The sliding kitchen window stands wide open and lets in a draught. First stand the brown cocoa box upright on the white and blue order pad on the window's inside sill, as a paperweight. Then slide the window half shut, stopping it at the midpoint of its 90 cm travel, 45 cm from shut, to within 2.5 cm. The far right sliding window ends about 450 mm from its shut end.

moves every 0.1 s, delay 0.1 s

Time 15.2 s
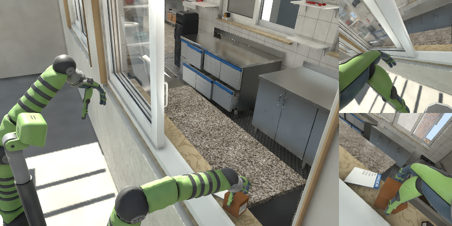C529 R573724475502599513575490566074t515497647i523585644m506586644e475657400 L421640511500600500465500406118t515527641i523390644m506390644e353653455

R488497556500487500500
R487500557501487500500
R487504554501488500500
R488508549501490499500
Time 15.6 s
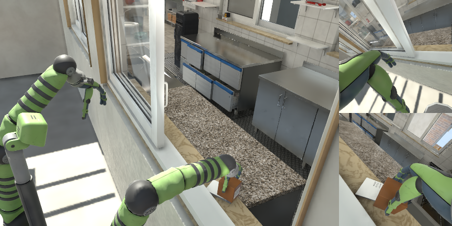C529 R568725498499599513562490578074t515497647i523585644m506586644e482658408 L421640511500600500465500407118t515527641i523390644m506390644e353653455

R490512538
R493513526500497500500
R495509513500499500500
hold
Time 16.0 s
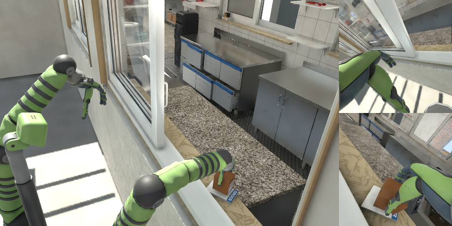C529 R567729507499599513559490580074t515497647i523585644m506586644e486659414 L421640511500600500465500407118t515527641i523390644m506390644e353653455

hold
Rt501523502
hold
R499499500
R498502499
R497506499
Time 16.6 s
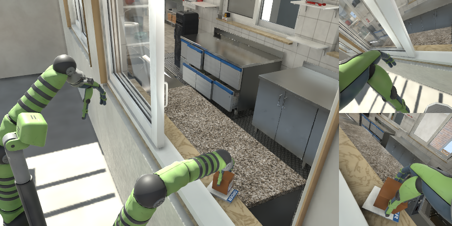C529 R566729507499599513559490580076t515495645i523586644m506586644e486659414 L421640511500600500465500406118t515527641i523390644m506390644e353653455

R496509498
R496510498t501518504i499484498m500490498
R496507499t500506502i500495500m500497500
R498503499t500499502i500501500m500501500
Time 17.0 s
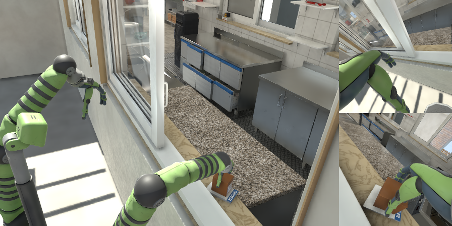C529 R566733507499599513559490580076t515495646i523586644m506586644e486659414 L421640511500600500465500407118t515527641i523390644m506390644e353653455

Rt501504501i500501500m500501500
Rt501502500i500502500m500502500
Rt500496498i500502500m500502500
Rt499491498i500507500m500507500
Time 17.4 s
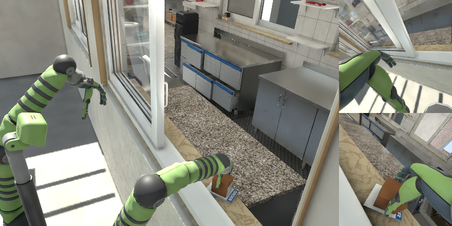C529 R565733507499599513559490580080t515494646i523589644m506589644e486659414 L421640511500600500465500407118t515527641i523390644m506390644e353653455

Rt500493499i500513499m500513499
R498499500t500487497i500510499m500509499
Rt500493498i500504500
Rt500497498
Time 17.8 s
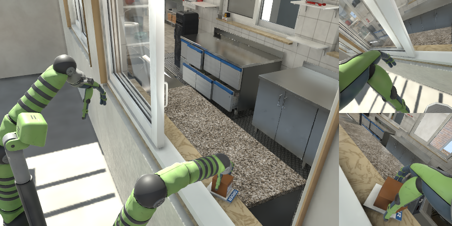C529 R566734507499599513559490580103t515482643i523600643m506600643e486659414 L421640511500600500465500407118t515527641i523390644m506390644e353653455

Rt500501500
R498491500i500499500
R498478500t500500499
R497463502501500501500
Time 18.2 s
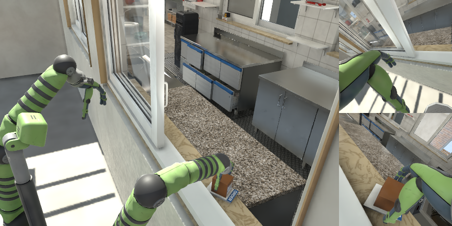C529 R565732507499599513559490580103t515482643i523599644m506600643e485659414 L421640511500600500465500407118t515527641i523390644m506390644e353653455

R493452505502500503500
R486450513505500507500
R477457522508500513500
R470466530510500517500
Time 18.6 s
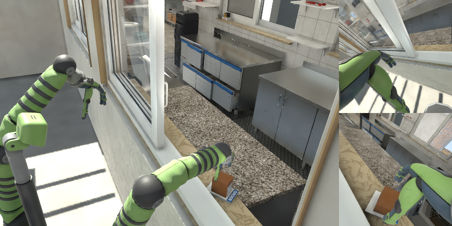C529 R562716510493598517559490580102t515482643i523599644m506600643e485659413 L421640511500600500465500407118t515527641i523390644m506390644e353653455

R467471534511500519500
R466472535512499519500
R466472534512499520500
R466472533512499520500
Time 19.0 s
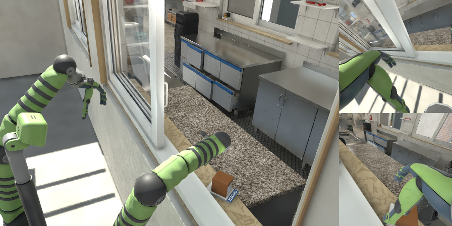C529 R550705523471591530561493579102t515482643i523599644m506600643e486659417 L421640511500600500465500407118t515527641i523390644m506390644e353653455

R465473534512500520500
R465473534512500519500
R465473534512500519500
R465474534512499519500
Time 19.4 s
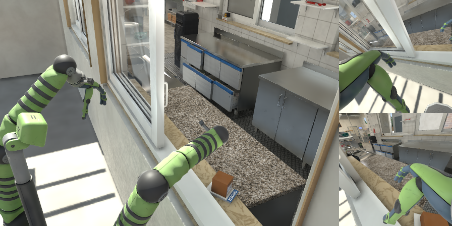C529 R537695537450575543562497579102t515482643i523599644m506600643e488660421 L421640511500600500465500407118t515527641i523390644m506390644e353653455

R465474535512499520500
R464474535512499520500
R464474535512500520500
R464475534512500519500
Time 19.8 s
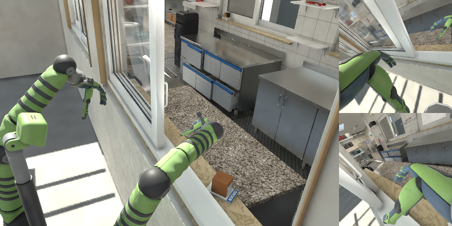C529 R522683552432551553561501579102t515482643i523599644m506600643e489660425 L421640511500600500465500407118t515527641i523390644m506390644e353653455

R464475535512500519500
R464475534512500519500
R464476534511500519500
R468479530510500517500
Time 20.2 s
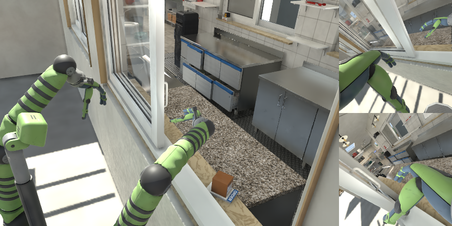C529 R510674564423528557561503579102t515482643i523599644m506600643e490661430 L421640511500600500465500407118t515527641i523390644m506390644e353653455

R474483524508500514500
R483488515506500509500
R490493507
hold
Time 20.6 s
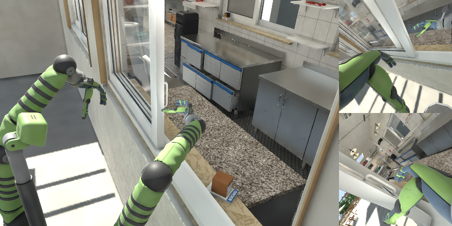C529 R502667572420510559560505580102t515482643i523599644m506600643e490662433 L421640512500600500465500407118t515527641i523390644m506390644e353653455

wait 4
R498498498
hold
hold
R498499498
hold
hold
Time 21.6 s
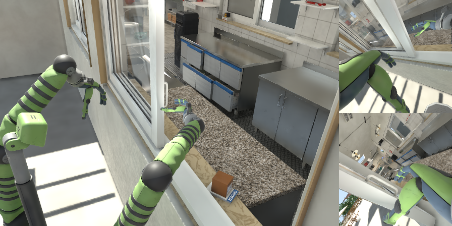C529 R502667572420510559560505580102t515482643i523599644m506600643e490661433 L421640511500600500465500407118t515527641i523390644m506390644e353653455

Rt506504501i500504500
Rt534524503i501515497m500509501
Rt564559490i502538488m499535500
Rt563591466i503547479m498560485
Rt522604446i502538479m498555478
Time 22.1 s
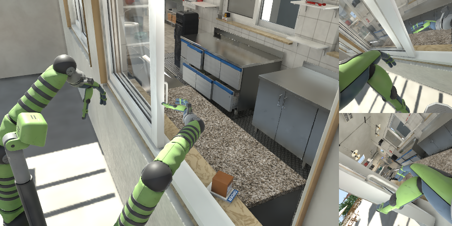C529 R502667572420510559560505580090t570523640i525629637m506626645e490661433 L421640511500600500465500407118t515527641i523390644m506390644e353653455

Rt485579454i501522482
Rm499513488
Rt487512494i500500499m500504495
Rt496502500i499478514m500490508
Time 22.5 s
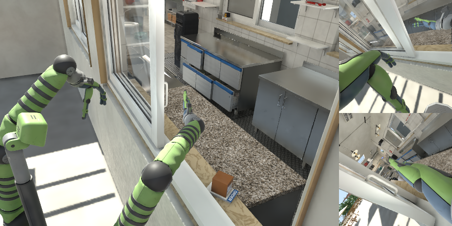C529 R502667572420510559560505580033t570617587i527659615m504671621e490661433 L421640511500600500465500407118t515527641i523390644m506390644e353653455

Rt501497502i497447517m500456521
Rt503495503i496436505m500431513
Rt504495503i497450492m500436499
Rt503497503i499477492m500463492
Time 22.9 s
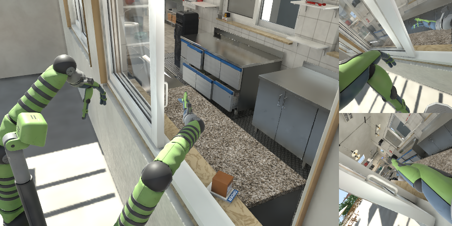C529 R502667572420510559560505580000t571614589i523595630m504611640e490661433 L421640511500600500465500407118t515527641i523390644m506390644e353653455

Ri500491495
Rm500492496
hold
R495498505
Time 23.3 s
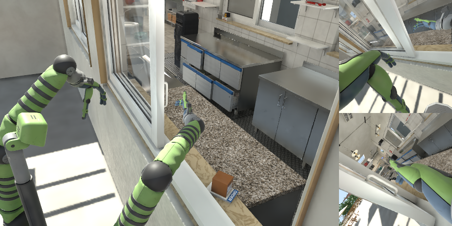C529 R502667572420510559560505580000t573612592i522580622m504584630e490661433 L421640511500600500465500407118t515527641i523390644m506390644e353653455

R489498517
R483498530
R479499539
R476499542
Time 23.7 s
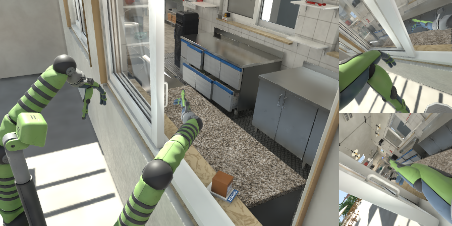C529 R498667580420510559560505580000t573612592i522580622m504583630e491663440 L421640511500600500465500406118t515527641i523390644m506390644e353653455

R475498541
R474498530
R474498513
R477498497
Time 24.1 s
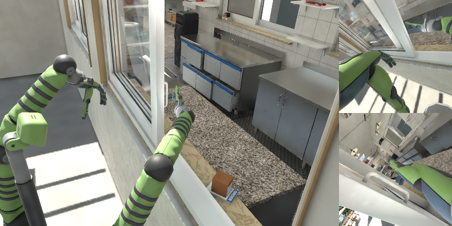C529 R490667593420510559559505580000t573612592i522580622m504583630e491665449 L421640512500600500465500407118t515527641i523390644m506390644e353653455

R482498486
R491499480
R501499478
R508499473
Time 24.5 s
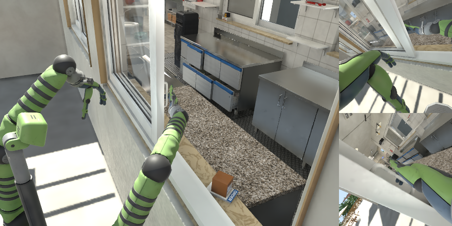C529 R485667589420510559560505580000t573612592i522580622m504583630e489663442 L421640511500600500465500406118t515527641i523390644m506390644e353653455

R515499465
R524498452i499493497
R531497439i498489496
R535497431i498487495
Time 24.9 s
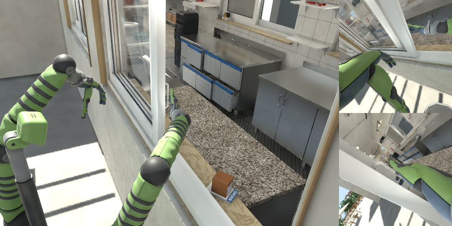C529 R488667579418510556557505582000t573612592i524589625m504584630e488661433 L420641512500600500465500406118t515527641i523390644m506390644e353653455

R536498430i498486495m501499499
R535498432i498485494
R532498435i499486493
R531498436i499487494m500501500
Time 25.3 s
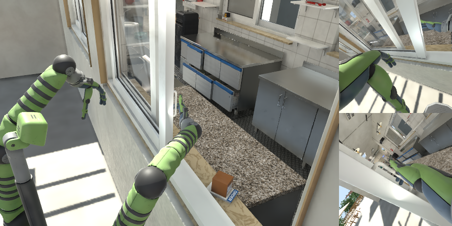C529 R499667556419510557558505581000t573612592i522583622m505583629e484658417 L421640511500600500464500407118t515527641i523390644m506390644e353653455

R530498435i499489495
R531498434
R531498433i499490496
R531499433
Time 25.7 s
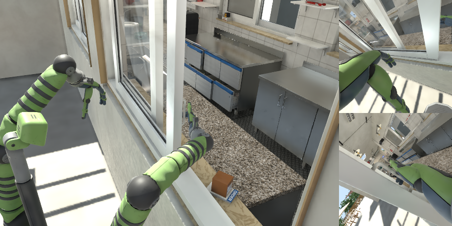C529 R508667535419510557558505581000t573612592i522580621m505584629e479657406 L421640512500600500465500406118t515527641i523390644m506390644e353653455

R531499433
R532499433
R532498433
R532498433i500491497
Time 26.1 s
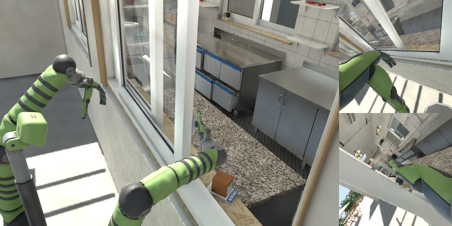C529 R518667513418510557558505582000t573612592i522579621m505584629e475657400 L421640512500600500465500407118t515527641i523390644m506390644e353653455

R531498434i500492497
R528499440
R522498451i500493497
R515498466i500494497
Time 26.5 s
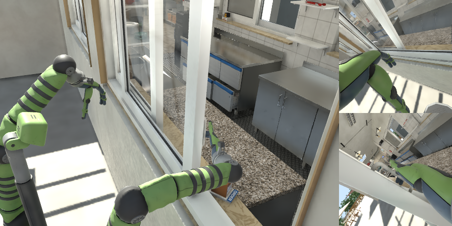C529 R528667493419510557558505581000t573612592i522577621m505584629e473657397 L421640511500600500465500407118t515527641i523390644m506390644e353653455

R508498481i500496498
Ri500498499
Ri499500500
R500499497i500501501
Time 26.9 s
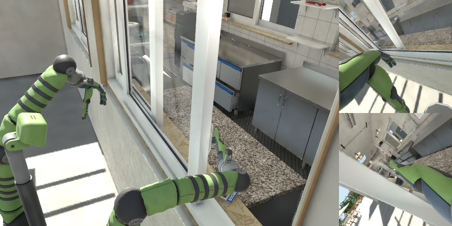C529 R531667487419510558559505581000t573612592i522575619m505584629e473657397 L421640511500600500464500407118t515527641i523390644m506390644e353653455

Ri500502501
R501499502i500502501
R502499509i500502500
R508499514i500502500
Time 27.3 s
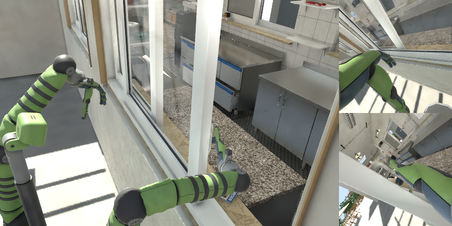C529 R531667487420510559559505580000t573612592i522577621m505584629e474657397 L421640511500600500465500406118t515527641i523390644m506390644e353653455

R516499515i500502500
R523499504i500502501
R526499486
R525499467
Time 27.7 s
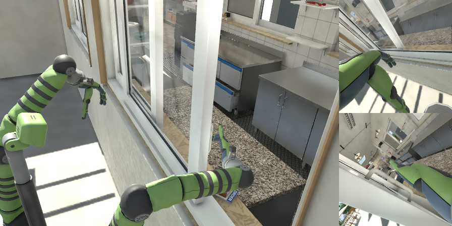C529 R538667490420510559560505580000t573612592i522579622m505584629e480658403 L421640511500600500465500407118t515527641i523390644m506390644e353653455

R523498455
R516497447500502500500
R505495443500504500500
R488490444501508500500e470495477
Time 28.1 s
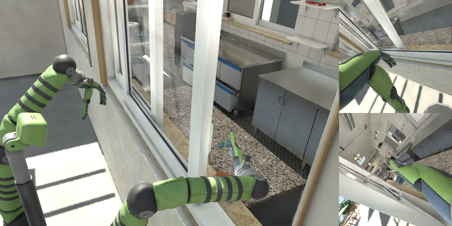C529 R546667474421510561561505579000t573612592i522580622m505584629e480658403 L421640511500600500465500407118t515527641i523390644m506390644e353653455

R470486450501512499500e448493465
R461485460501513498500
R464488470500511498500
R475493482500507499500
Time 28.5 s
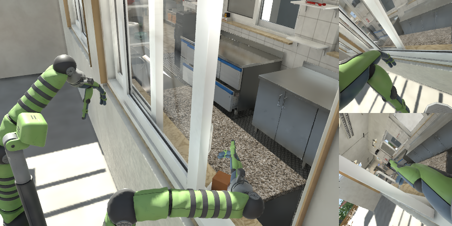C529 R536662457431510571572503569000t573612592i522580622m505584629e461657391 L421640511500600500465500407118t515527641i523390644m506390644e353652455

R488496492
hold
hold
hold
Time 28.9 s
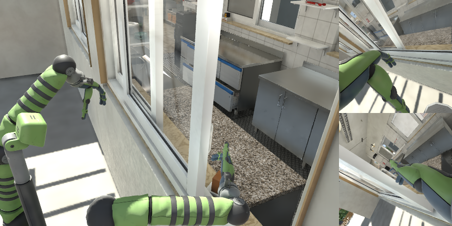C529 R532661454434510574575503566000t573612592i522580622m505584629e456657388 L421640511500600500465500406118t515527641i523390644m506390644e353652455

hold
hold
hold
R499500501
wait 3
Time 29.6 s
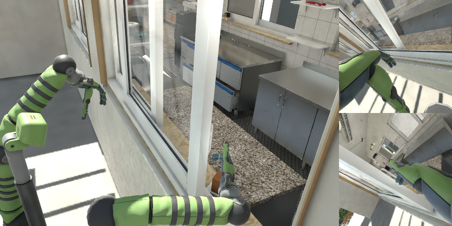C529 R533661454434510574575503566000t573612592i522580622m505584629e456657388 L421640511500600500465500407118t515527641i523390644m506390644e353652455

hold
hold
hold
hold
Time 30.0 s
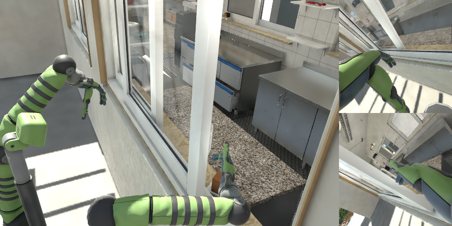C529 R533661454434510574575503566000t573612592i522580622m505584629e456657388 L421640511500600500465500407118t515527641i523390644m506390644e353652455

hold
hold
hold
hold
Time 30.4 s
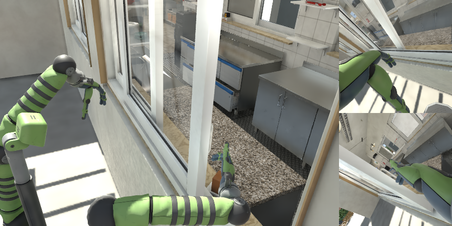C529 R533661454434510574575503566000t573612592i522580622m505584629e456657388 L421640511500600500465500406118t515527641i523390644m506390644e353652455

done
